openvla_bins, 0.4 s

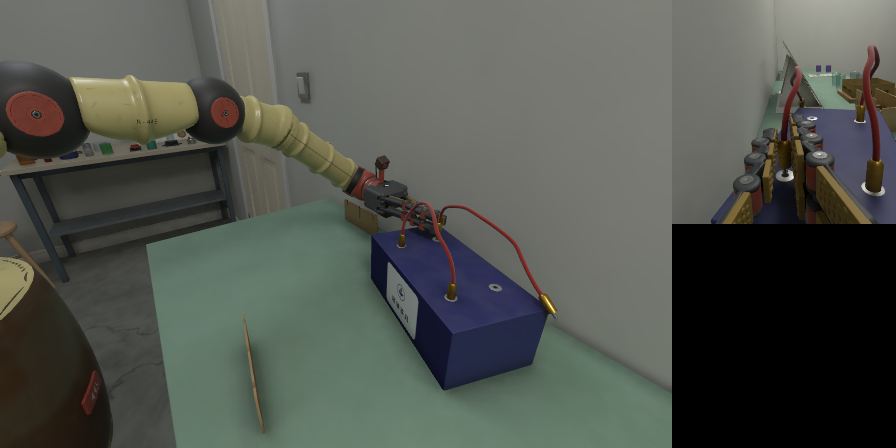R 199 -10 645, 53 38 -75, -84 26 -47, 11. Base. Camera 433, -4 -90 -43

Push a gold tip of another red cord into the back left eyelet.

128 130 128 128 128 128 12 128 128 128
